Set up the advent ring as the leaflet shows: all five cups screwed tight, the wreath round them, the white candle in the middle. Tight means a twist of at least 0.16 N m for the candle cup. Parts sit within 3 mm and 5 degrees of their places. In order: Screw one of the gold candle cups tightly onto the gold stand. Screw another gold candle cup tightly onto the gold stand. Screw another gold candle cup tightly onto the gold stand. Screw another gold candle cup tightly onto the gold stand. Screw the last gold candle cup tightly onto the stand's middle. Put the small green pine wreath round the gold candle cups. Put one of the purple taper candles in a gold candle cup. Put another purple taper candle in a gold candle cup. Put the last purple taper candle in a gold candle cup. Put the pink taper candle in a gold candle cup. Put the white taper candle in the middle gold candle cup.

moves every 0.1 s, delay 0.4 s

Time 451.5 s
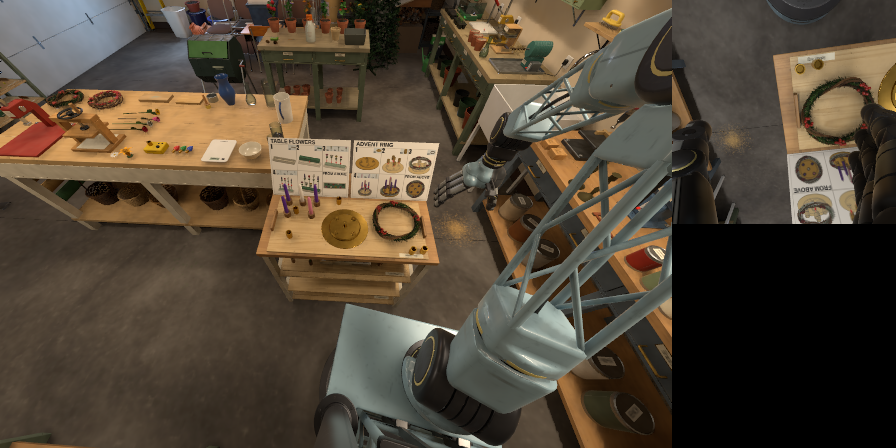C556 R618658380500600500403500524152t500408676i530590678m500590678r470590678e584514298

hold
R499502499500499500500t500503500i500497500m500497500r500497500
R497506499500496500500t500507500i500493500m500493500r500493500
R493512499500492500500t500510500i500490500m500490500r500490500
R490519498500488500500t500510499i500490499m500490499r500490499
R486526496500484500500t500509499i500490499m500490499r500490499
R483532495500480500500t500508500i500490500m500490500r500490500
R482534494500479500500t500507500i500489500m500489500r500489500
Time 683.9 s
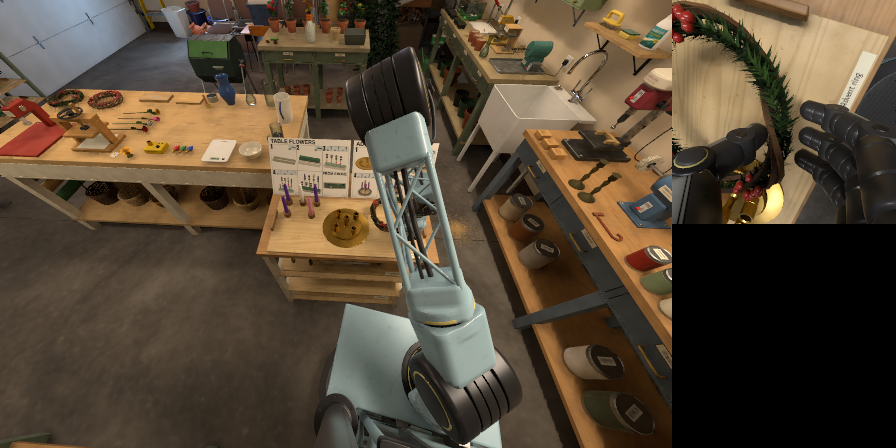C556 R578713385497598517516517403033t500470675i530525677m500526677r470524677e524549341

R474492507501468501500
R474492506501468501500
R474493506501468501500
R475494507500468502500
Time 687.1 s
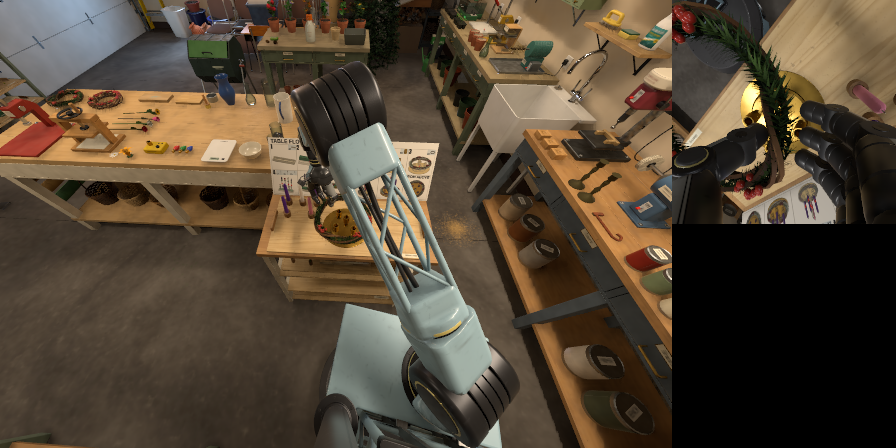C556 R493687407516597482436525573033t500471675i530525677m500527677r470524677e504549330

R498534499500471500500
R500531499500475500500
R501523499501482500500
R500513499501490500500
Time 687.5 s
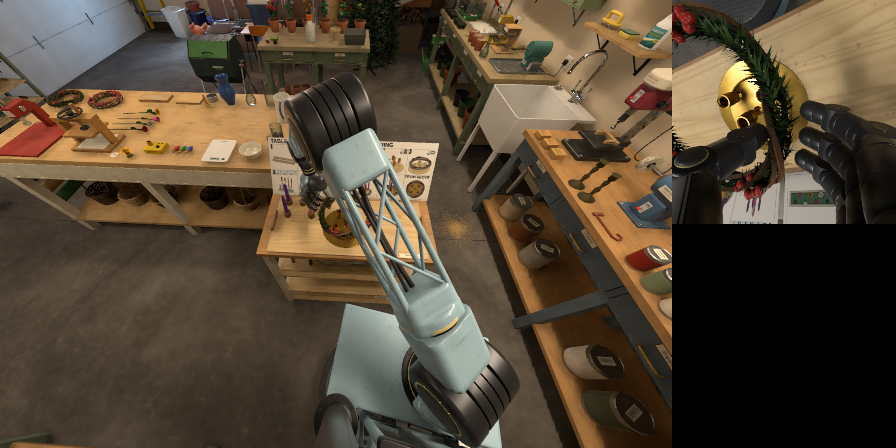C556 R488696408523597490411525537033t500471675i530525677m500527677r470524677e500553331

R500504499
hold
hold
R500499500500500499500
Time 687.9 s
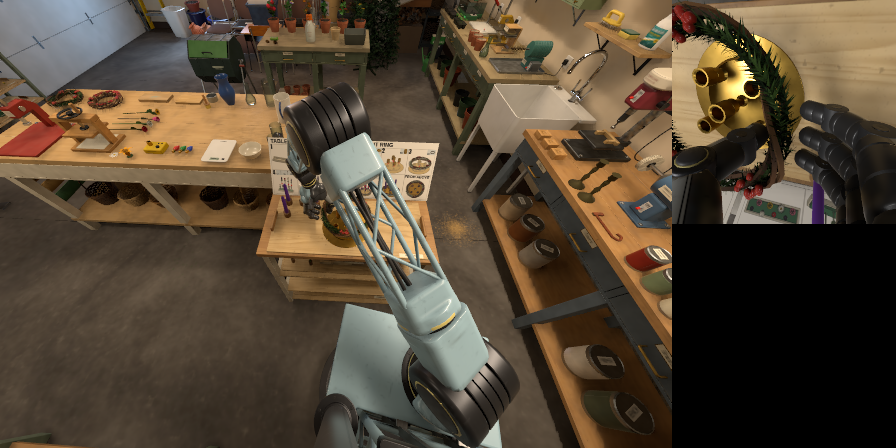C556 R488708408524597498403524507033t500471675i530525677m500527677r470524677e499557334

R501502499
R501505498
R501511498
R502519498500499499500
R502526497
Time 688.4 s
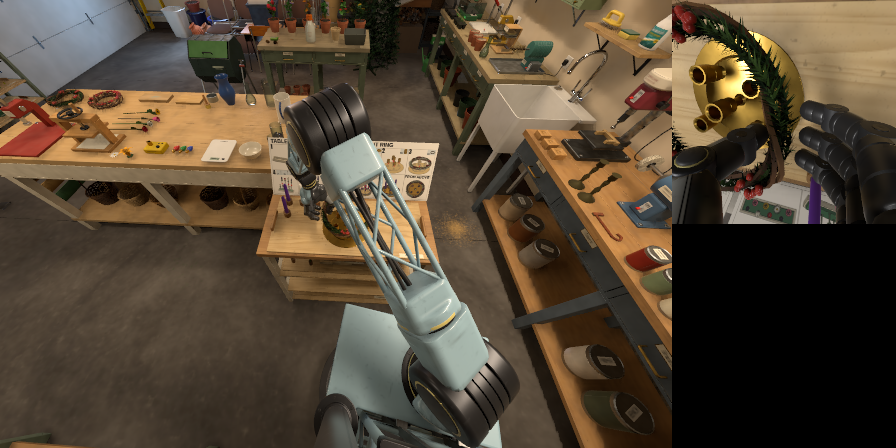C556 R488709408524597499403524506033t500471675i530525677m500527677r470524677e499558334

R501529497e492518507
R500526498e492518506
R501523499e493516506
R501518500e496512505
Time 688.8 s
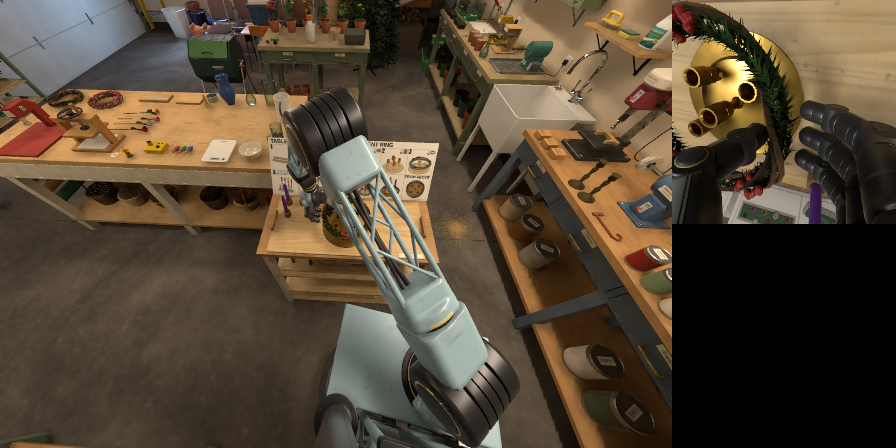C556 R488714408525597499403525505033t500471675i530525677m500527677r470524677e498560336

R501514500e496510504
R500510500e497508502
R500507499e497505501
R500504500e499502500
